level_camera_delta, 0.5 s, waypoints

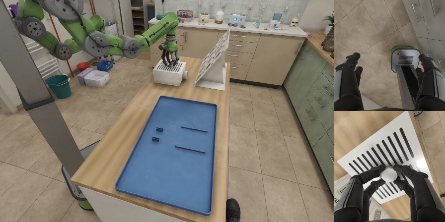R 27 473 1046, 0 100 0, -70 0 71, 16, tips 19 -15 145, 18 17 146, -18 17 146, -18 -17 146. L -442 525 1218, 0 100 0, 65 0 -76, 126, tips 18 74 147, 18 -74 147, -18 -74 147, -18 74 147. Base. Camera 581, 1 64 77, 100 -1 0

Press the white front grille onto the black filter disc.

R500491500500500500502t500499500i500502500m500502500r500498500 L499500500500500500500 B500500500
